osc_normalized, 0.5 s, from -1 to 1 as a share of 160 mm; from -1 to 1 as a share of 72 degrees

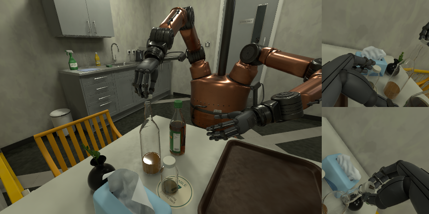R 717 -37 293, 22 4 -97, 96 17 22, 19, tips 12 22 105, 18 55 106, 3 53 105, -11 48 102. L 621 145 200, 8 -93 -35, -100 -9 0, 81, tips 13 11 103, 18 -89 104, 3 -90 106, -11 -90 103. Camera 1037 244 426, -75 -54 -39, -58 82 -3

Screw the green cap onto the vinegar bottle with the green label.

[0.018, 0.003, -0.072, 0.000, 0.000, 0.000, 0.89, 0.000, 0.000, 0.000, 0.000, 0.000, 0.000, 0.000, 0.000, 0.000, 0.000, 0.000, 0.000, 0.000, 0.000, 0.000, 0.000, 0.000, 0.000, -1.00, 0.000, 0.000, 0.000, 0.000, 0.000, 0.000, 0.000, 0.000, 0.000, 0.000, 0.000, 0.000]
